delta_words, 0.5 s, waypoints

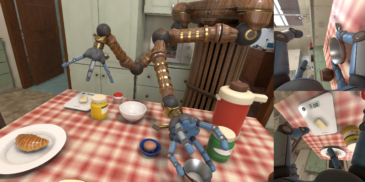R -277 314 898, -32 93 -20, 26 -12 -96, 91, tips 0 -55 179, 146 0 158, 0 55 179, -146 0 158. L 226 380 361, 18 15 -97, -71 70 -3, 137, tips 0 79 179, 78 0 179, 0 -78 179, -78 -1 179. Camera 493, 2 40 92, 100 -6 0

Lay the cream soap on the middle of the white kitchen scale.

Rt500500500i500500500m500500500r500500500 L left 11 up 91 away 63 open 1t500500500i500500500m500500500r499500500
